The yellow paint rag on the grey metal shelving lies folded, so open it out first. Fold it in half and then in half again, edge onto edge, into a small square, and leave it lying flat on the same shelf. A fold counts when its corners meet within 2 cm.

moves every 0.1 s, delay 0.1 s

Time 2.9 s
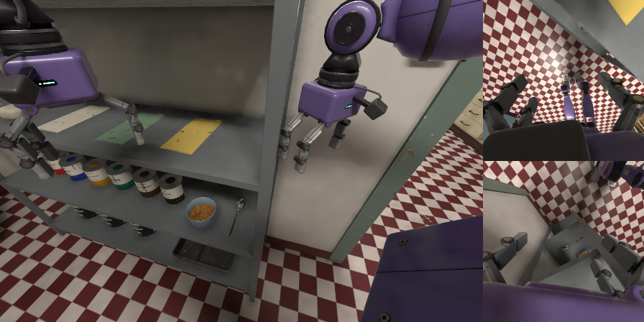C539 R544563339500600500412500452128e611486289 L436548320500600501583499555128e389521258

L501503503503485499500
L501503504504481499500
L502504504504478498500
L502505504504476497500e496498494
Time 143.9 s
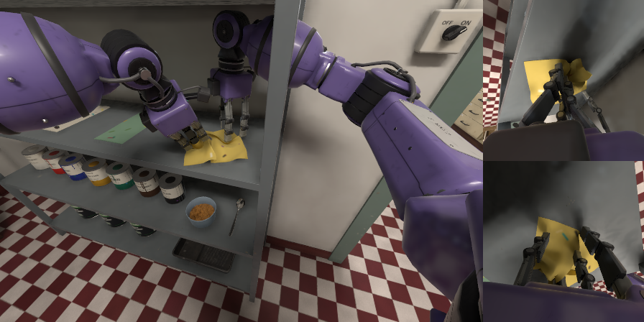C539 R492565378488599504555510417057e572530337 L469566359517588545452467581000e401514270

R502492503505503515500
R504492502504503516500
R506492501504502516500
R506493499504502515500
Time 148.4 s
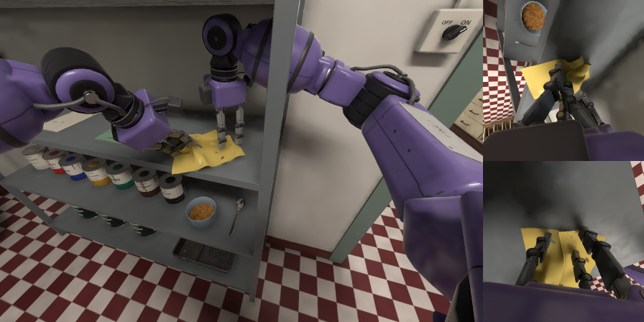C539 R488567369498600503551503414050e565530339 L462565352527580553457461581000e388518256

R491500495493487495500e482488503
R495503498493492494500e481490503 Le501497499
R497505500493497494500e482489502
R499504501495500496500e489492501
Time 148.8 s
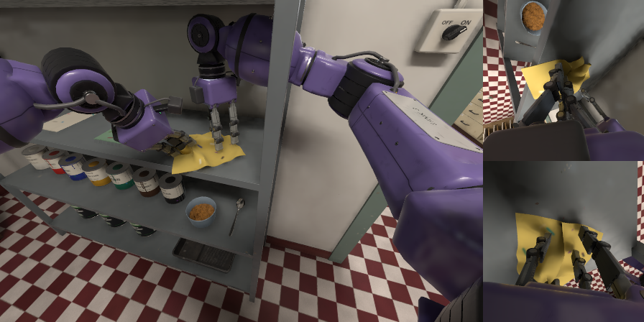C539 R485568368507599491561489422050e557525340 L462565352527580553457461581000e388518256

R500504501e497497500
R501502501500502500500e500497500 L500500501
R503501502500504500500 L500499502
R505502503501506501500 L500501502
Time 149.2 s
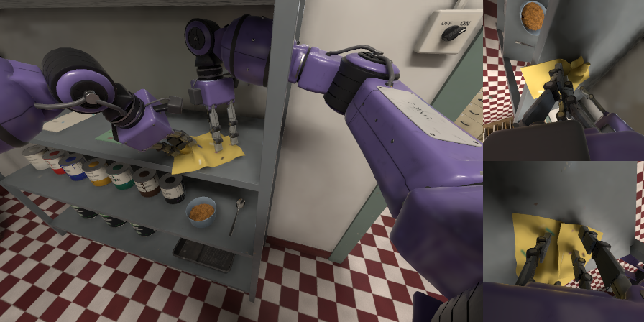C539 R486569368508599489559487420050e556523340 L462566352527580553457461581000e388518257

R506502504501508501500 L500500503
R507502505501509501500 L500500503
R507502505502509501500 L500500503
R506502505502508501500 L500500503
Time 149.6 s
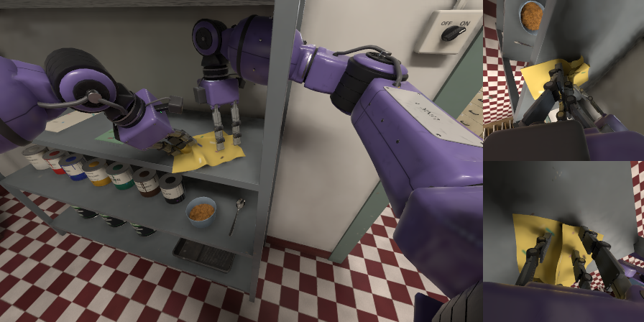C539 R488569370505599491549490413050e560523339 L462566353527580553457461581000e389518257

R505502504501506500500 L500500502
hold
R501501501500501500500
R501501500
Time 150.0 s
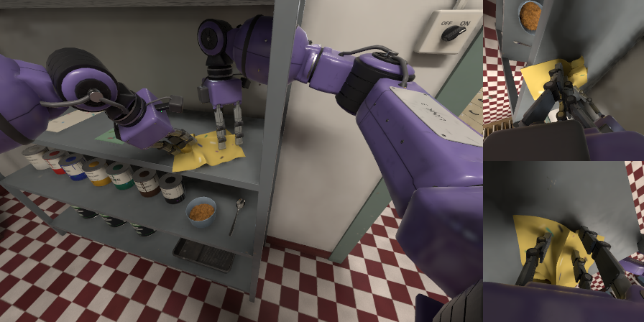C539 R489569371504600492544491411050e561523339 L462566354527580553457461581000e389518258

hold
hold
R498501500500500499497 L500501500499500502500
R495501499499500499495 L500501500498500504500
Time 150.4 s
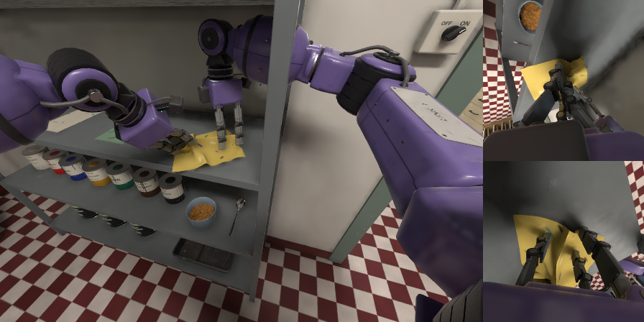C539 R489570371504600492544491411050e561524339 L462566354526581553457461581000e389518258

R494501499 L501501501498499505500
R494501500 L500501501498499505500
R496499500501500501500 L500500501498499503500
R497497499503500502500 L500500500
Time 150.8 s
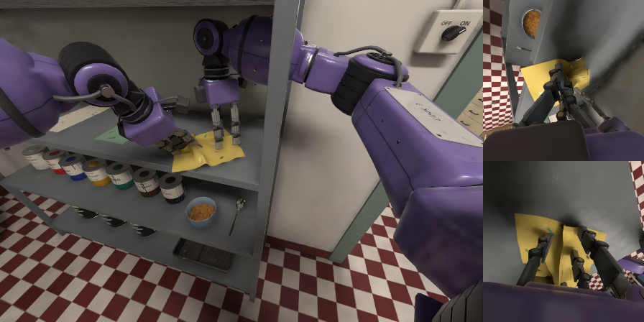C539 R487569371504600492544491410045e559524339 L462566354521584551459461582000e392516261

R496495497506500503500
R494495495507500503500
R493498496504500502500
R494502497501500501497
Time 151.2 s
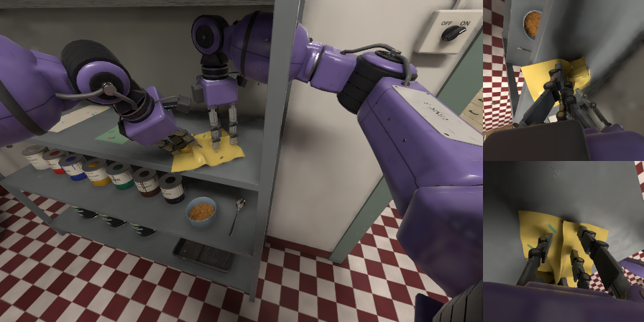C539 R485568369500600500544500410045e562523339 L462566354521584550459461582000e392516261

R496504498
R499505500
R500505500
R500505500
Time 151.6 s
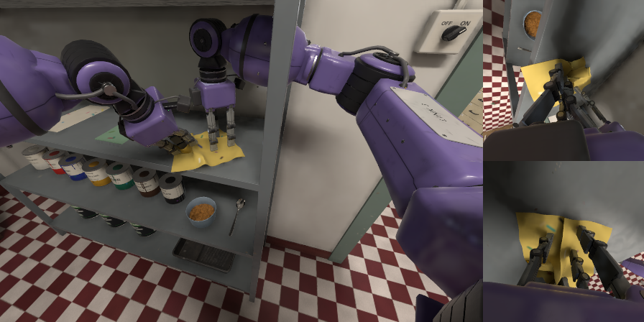C539 R484570369500600500544500410042e561524339 L462566354521584550459461582000e392516261

R500503500
hold
hold
R500502500500500500492
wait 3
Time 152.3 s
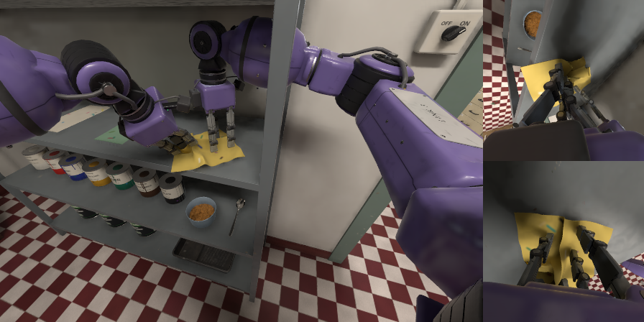C539 R484570369500600500544500410042e561524339 L462566354521584550459461582000e392516261

hold
R500502500500500500490
R500502500500500500495
R501502501
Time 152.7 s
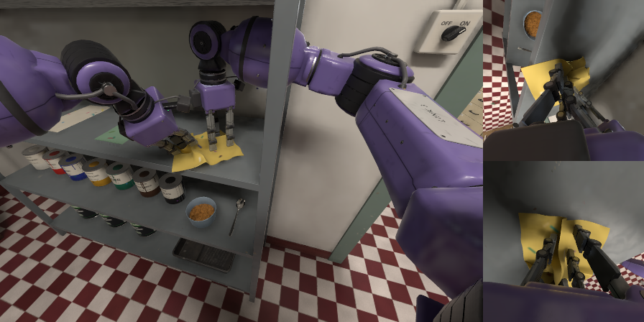C539 R484570369500600500544500410028e561524339 L462566354521584550459461582000e392516261

R501502501500500501496
R500502501
R500502500500500500490
R501502501
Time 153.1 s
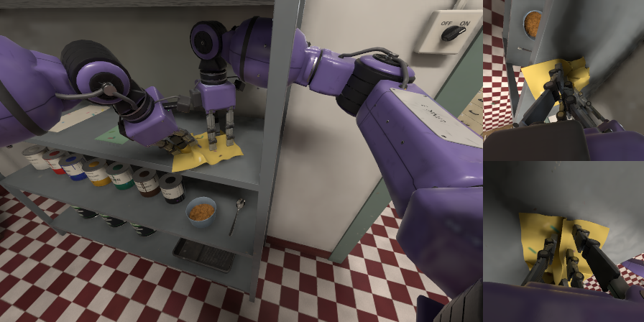C539 R484570369500600500544500410018e562524339 L462566354521584550459461582000e392516261

R501502501500500500493
R500502500
R499501500500500500496
R500502500
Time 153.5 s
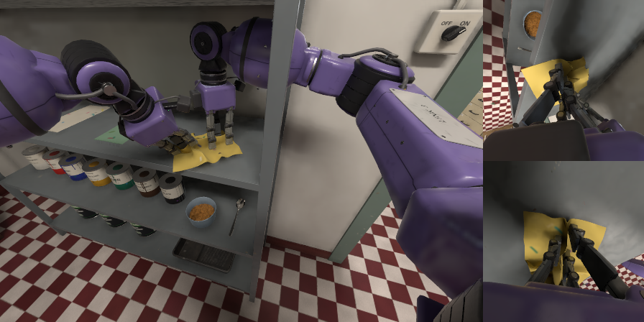C539 R484571369500600500544500410005e561524339 L462566354521584550459461582000e392516261

R501501501500500500495
R500501500
hold
R500501500
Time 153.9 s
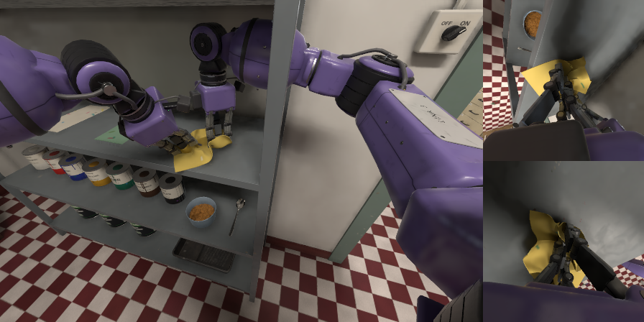C539 R484571369500600500544500410000e561524339 L462566354521584550459461582000e392516261

hold
R501500501
hold
hold
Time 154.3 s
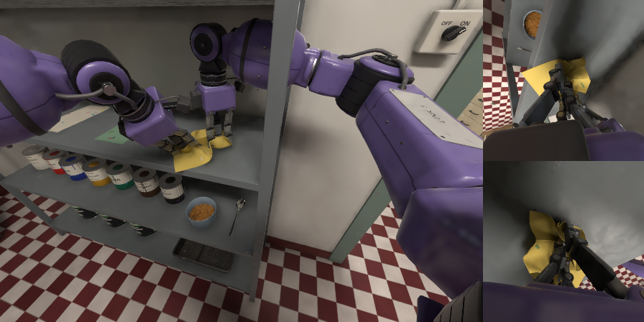C539 R484571369500600500544500410000e562524339 L462566354521584550459461582000e392516261

hold
R501496501501499506500
R502492503502498512500 L500499500500499500500
R503490503503498515500 L501497501
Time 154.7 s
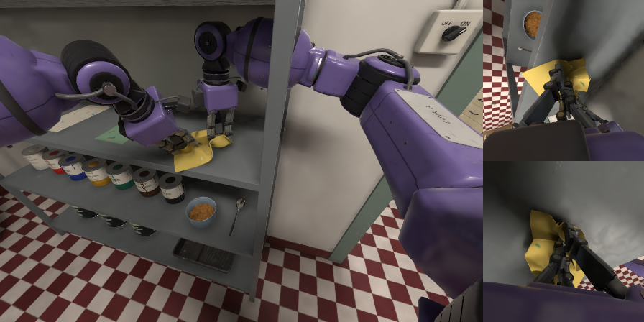C539 R485569369491600501545505411000e567524338 L462566354520584550458461582000e392516261

R503490503504498515500 L501496502501500501500
R503489505505498515500e533495488 L501494504503499502500
R503487507506498515500 L501491505505499502500
R505485508509498515500 L502488506506499503500
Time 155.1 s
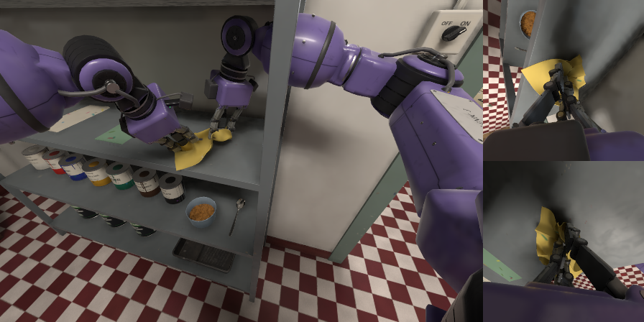C539 R486564372467594510545525414000e580523333 L463563356518581555458455579000e393514262

R505485509512497515500 L502486508508498504500
R506484511513498514500 L502485510508497504500
R506484513514500513500 L502485511508498504500
R506484516516500511500 L502484514509498505500
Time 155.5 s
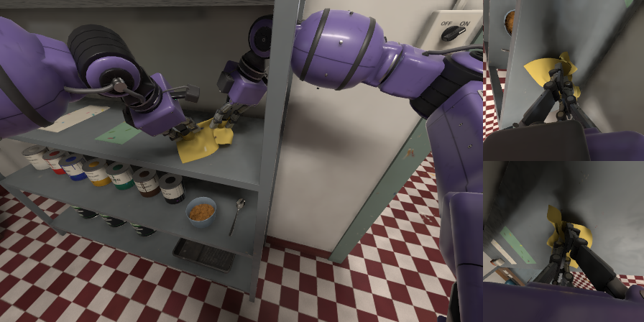C539 R487558375451584524540547421000e593521326 L464557360512576564459445573000e395512263

R505484519517500509500 L502484517510497505500
R503485522517501506500 L499486520509497505500
R499487523516502504500 L495488522507497505500e510494508
R494490524514502502500e497500502 L491490523506497505500
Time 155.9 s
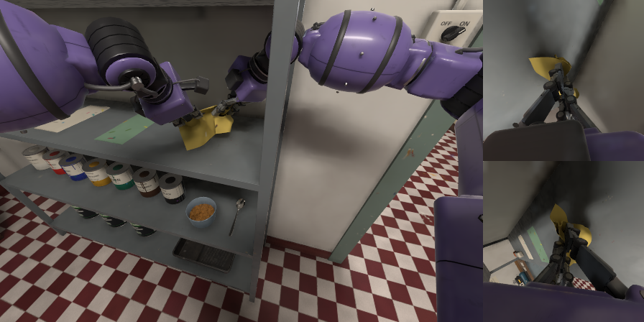C539 R488552384444570544534568435000e598519322 L465550369505568573461434564000e399509267

R492492523511501500500e493503506 L491492522505497505500
R492494521508501499500e490504508 L491494521504498504500
R493499518505502499500 L492498517
R494499513 L493500512501499501500
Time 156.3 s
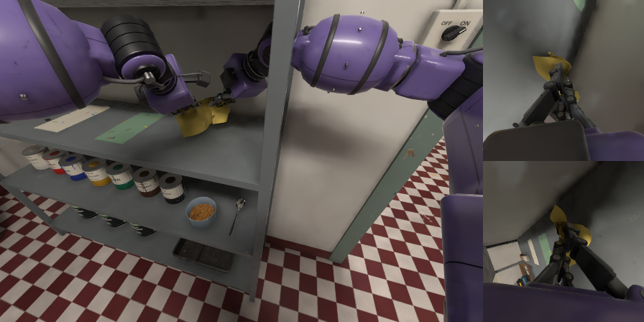C539 R484549393445564553534575444000e594521325 L461548377499564577463429560000e403509270

R496501507 L495501507
R499500503 L498500503
L499500501
hold
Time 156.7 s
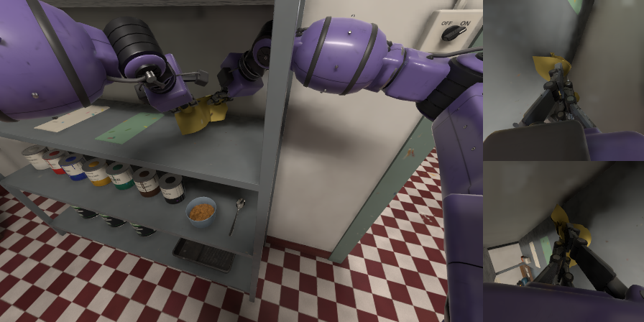C539 R483550395446564554534576444000e592522327 L460548380498564577463428559000e403509271

hold
hold
hold
hold
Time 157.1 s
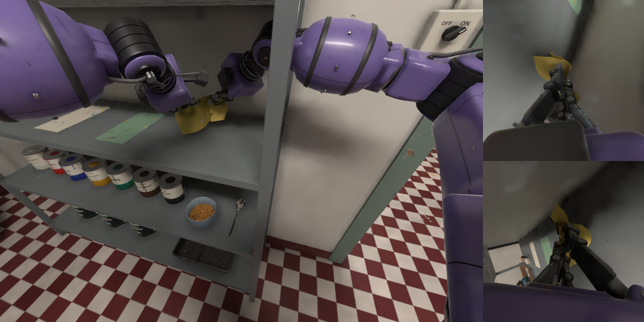C539 R483550395446564554534576444000e593522327 L460548380498564577463428559000e403510271

hold
hold
hold
hold
R501504499501501502500 L500502499502499501500
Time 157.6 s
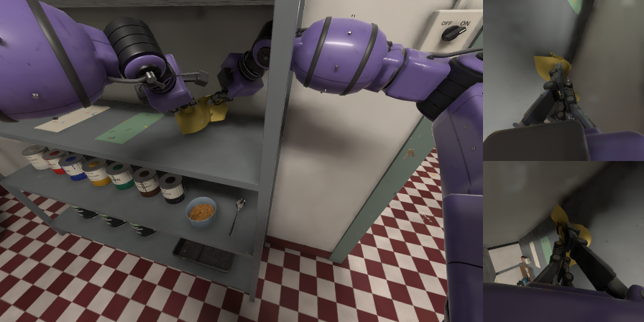C539 R483550395446564554534576444000e593522327 L460548380498564577463428559000e403510271

R502509498502501504500 L502505497504497502500
R505511494503501505500 L504508493505496503500
R507509491503502505500 L506508490506496504500
R508508487502501504500 L508507487506496503500
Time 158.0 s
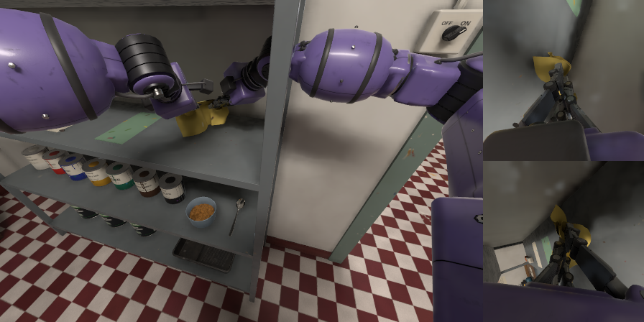C539 R485554392443558558527580446000e597522323 L462551377492558581464422552000e403511271

R509507486501500503500 L508507486506497503500
R509508486 L509507485504498503500
R509507487498499500500 L508507486501498502500
R506504492 L505504492
